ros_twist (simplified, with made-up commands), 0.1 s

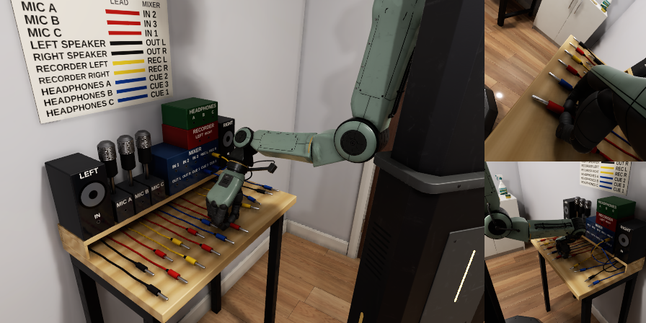R 290 294 0, 0 0 -100, -62 78 0, 0, tips 22 45 128, 25 65 130, 8 52 83, -14 48 74. Base. Camera -464 469 539, 88 -25 -39, -27 -96 2

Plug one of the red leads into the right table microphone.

twist: {linear: {x: -0.060, y: -0.031, z: 0.062}, angular: {x: -0.09, y: -0.04, z: -0.34}}
gripper: {position: 0.000}
thumb: {thumb_x: 0.000, thumb_y: 0.000, thumb_z: 0.000}
index: {index_x: 0.000, index_y: 0.000, index_z: 0.000}
middle: {middle_x: 0.000, middle_y: 0.001, middle_z: -0.014}
ring: {ring_x: 0.000, ring_y: 0.005, ring_z: -0.010}
cmd_vel: {linear: {x: 0.000, y: 0.000}, angular: {z: 0.00}}
